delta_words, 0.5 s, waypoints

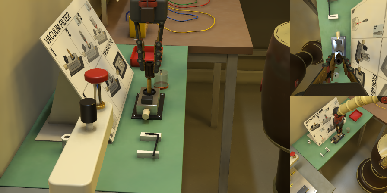R 7 490 1197, 0 100 0, -99 0 10, 24. Camera 616, 0 44 90, 100 1 0

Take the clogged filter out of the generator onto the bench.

R right 45 down 19 near 113 close 5
